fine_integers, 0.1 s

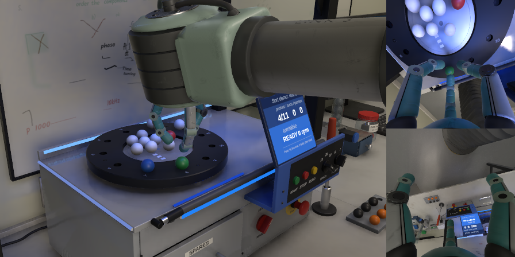R 382 28 270, 0 0 -100, 0 100 0, 142, tips 0 -82 147, 71 41 147, -71 41 147. L 568 522 79, 8 6 -99, 76 -65 2, 29, tips 0 23 146, 19 -11 146, -19 -11 146. Camera -155 483 376, 93 2 -36, 3 -100 1
38173,2771,27000,9,-31387,28,14210,0,-8180,14669,7073,4071,14675,-7073,4071,14675,56809,52224,7876,-28277,-13080,-1528,2857,0,2253,14628,1926,-1072,14615,-1911,-1147,14635

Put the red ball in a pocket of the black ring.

38214,2758,26984,8,-31393,7,14210,0,-8180,14669,7073,4070,14675,-7073,4070,14675,62064,52948,8514,-27262,-13941,-3636,2959,0,2295,14627,1977,-1121,14614,-2011,-1147,14635
